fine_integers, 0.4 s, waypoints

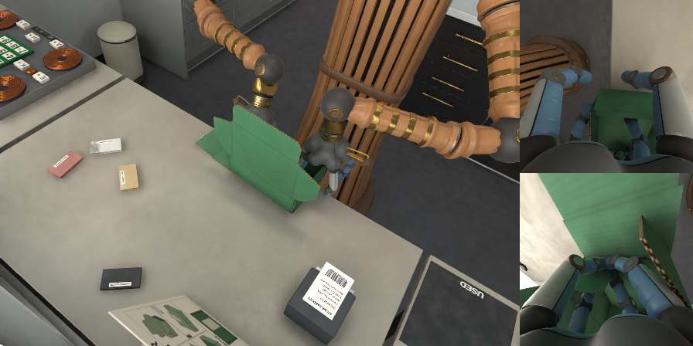R 596 -96 21, 41 10 -91, -40 91 -9, 2, tips 0 -12 177, 9 -3 177, -2 9 178, -12 0 178. L 532 132 43, -4 9 -100, 71 71 3, 82, tips 0 50 179, 50 0 179, 0 -51 179, -52 0 179. Base. Camera 1225 288 871, -56 -29 -78, -57 82 10
59614,-9594,2086,-5803,26413,67,176,0,-1198,17709,882,-282,17723,-209,938,17818,-1173,35,17822,53180,13237,4260,-11709,-28345,-986,8152,0,5042,17940,4994,2,17912,22,-5070,17917,-5165,33,17902,0,0,0

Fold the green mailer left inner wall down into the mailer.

59698,-9818,1006,-5796,26525,49,0,0,643,16448,-2078,13,15567,34,-2146,15551,1875,-7,15611,53768,14585,4311,-12213,-28266,-1107,8137,0,5069,17946,5027,2,17920,34,-5042,17908,-4765,133,17802,2,5,-2
